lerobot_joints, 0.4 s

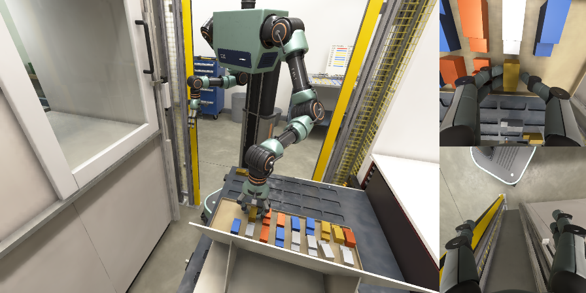R joints -40 -8 137 -6 -96 -37, 206 -222 115, 0 0 -100, 85 52 0, 126, tips 0 -75 146, 12 74 147, -12 74 147. L joints 0 33 83 33 -84 121, 408 448 43, 0 0 -100, 56 -83 0, 29, tips 0 22 145, 12 -23 146, -12 -24 146. Torso joints 846. Base. Camera 833 766 620, -55 -66 -51, -78 63 2
{"right_j1.pos": -39.9, "right_j2.pos": -8.0, "right_j3.pos": 136.5, "right_j4.pos": -6.3, "right_j5.pos": -96.0, "right_j6.pos": -37.5, "right_grip.pos": 100, "right_thumb_x.pos": 0.0, "right_thumb_y.pos": -74.9, "right_thumb_z.pos": 145.6, "right_index_x.pos": 11.5, "right_index_y.pos": 73.7, "right_index_z.pos": 146.7, "right_middle_x.pos": -11.5, "right_middle_y.pos": 73.7, "right_middle_z.pos": 146.7, "left_j1.pos": -0.4, "left_j2.pos": 32.6, "left_j3.pos": 83.0, "left_j4.pos": 32.7, "left_j5.pos": -83.6, "left_j6.pos": 120.6, "left_grip.pos": 23, "left_thumb_x.pos": 0.0, "left_thumb_y.pos": 22.5, "left_thumb_z.pos": 145.1, "left_index_x.pos": 11.5, "left_index_y.pos": -22.8, "left_index_z.pos": 146.4, "left_middle_x.pos": -11.5, "left_middle_y.pos": -24.1, "left_middle_z.pos": 146.2, "t1.pos": 846.0, "forward.pos": 0.0, "left.pos": 0.0, "turn_left.pos": 0.0}

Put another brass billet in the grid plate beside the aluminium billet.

{"right_j1.pos": -39.9, "right_j2.pos": -8.0, "right_j3.pos": 136.5, "right_j4.pos": -6.3, "right_j5.pos": -96.0, "right_j6.pos": -37.5, "right_grip.pos": 100, "right_thumb_x.pos": 0.0, "right_thumb_y.pos": -74.9, "right_thumb_z.pos": 145.6, "right_index_x.pos": 11.5, "right_index_y.pos": 73.6, "right_index_z.pos": 146.8, "right_middle_x.pos": -11.5, "right_middle_y.pos": 73.6, "right_middle_z.pos": 146.8, "left_j1.pos": -0.4, "left_j2.pos": 32.6, "left_j3.pos": 83.0, "left_j4.pos": 32.8, "left_j5.pos": -83.6, "left_j6.pos": 120.6, "left_grip.pos": 16, "left_thumb_x.pos": 0.0, "left_thumb_y.pos": 16.6, "left_thumb_z.pos": 145.1, "left_index_x.pos": 11.5, "left_index_y.pos": -21.9, "left_index_z.pos": 147.3, "left_middle_x.pos": -11.5, "left_middle_y.pos": -20.0, "left_middle_z.pos": 147.1, "t1.pos": 846.0, "forward.pos": -0.2, "left.pos": 0.0, "turn_left.pos": 0.0}
